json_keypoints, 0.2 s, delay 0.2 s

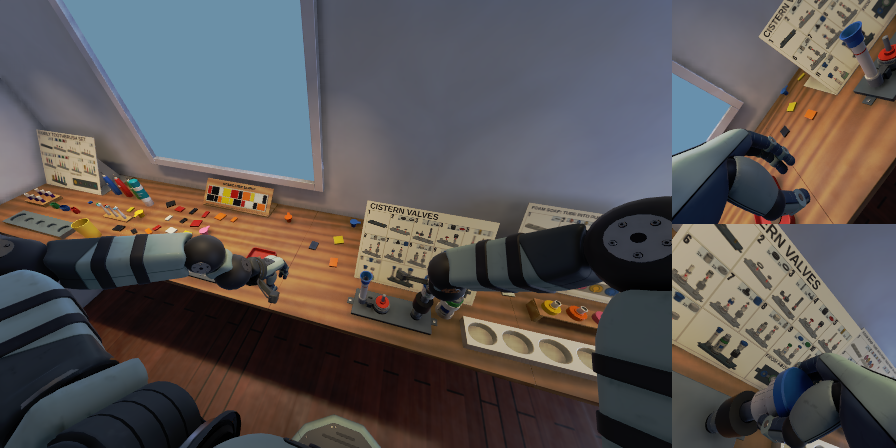R 519 -141 182, 0 1 -100, 94 -35 0, 29, tips 13 17 104, 17 59 105, 3 59 105, -11 55 102. L 420 275 193, 0 1 -100, -100 8 0, 28, tips 13 -19 105, 20 -59 105, 5 -60 105, -8 -34 55. Base. Head 16 44. Camera 134 24 752, 69 20 -70, 28 -96 0
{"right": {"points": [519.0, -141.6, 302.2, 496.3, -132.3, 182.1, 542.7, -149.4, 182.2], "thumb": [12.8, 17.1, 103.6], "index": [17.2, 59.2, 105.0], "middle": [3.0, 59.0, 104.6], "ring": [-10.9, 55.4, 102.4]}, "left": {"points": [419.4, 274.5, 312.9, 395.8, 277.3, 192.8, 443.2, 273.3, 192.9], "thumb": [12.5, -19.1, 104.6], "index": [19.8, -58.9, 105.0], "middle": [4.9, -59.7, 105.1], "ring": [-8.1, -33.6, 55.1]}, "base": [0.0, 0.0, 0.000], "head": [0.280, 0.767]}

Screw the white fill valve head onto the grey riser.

{"right": {"points": [519.1, -139.1, 303.6, 503.9, -119.5, 183.5, 535.0, -158.6, 183.6], "thumb": [13.4, 16.7, 103.7], "index": [17.4, 60.3, 105.0], "middle": [2.9, 60.0, 104.6], "ring": [-10.9, 55.9, 102.4]}, "left": {"points": [419.2, 274.7, 312.9, 395.7, 277.3, 192.9, 443.1, 273.3, 193.0], "thumb": [12.2, -19.2, 104.6], "index": [19.9, -59.4, 105.0], "middle": [4.9, -60.4, 105.3], "ring": [-8.2, -33.7, 54.7]}, "base": [0.0, 0.2, 0.000]}
